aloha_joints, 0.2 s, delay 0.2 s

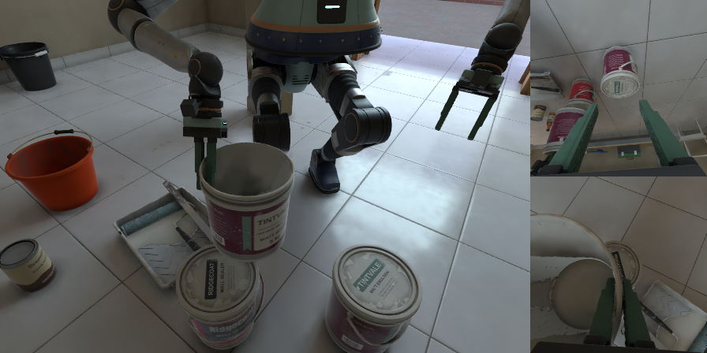R joints 15 60 -44 113 27 -65 -107, 432 -330 422, 47 -10 -88, -37 -92 -9, 11. L joints 86 84 -128 121 72 -16 -10, 367 265 470, 42 -48 -77, 75 66 0, 60. Torso joints 6. Camera 916 -275 819, -77 11 -62, 14 99 0
[1.497, 1.460, -2.233, 2.106, 1.258, -0.274, -0.172, 0.76, 0.266, 1.050, -0.765, 1.972, 0.478, -1.127, -1.870, 0.13, 0.006]

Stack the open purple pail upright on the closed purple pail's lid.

[1.496, 1.460, -2.234, 2.106, 1.258, -0.272, -0.173, 0.76, 0.430, 0.728, -0.843, 1.849, 0.380, -1.305, -1.820, 0.00, 0.006]
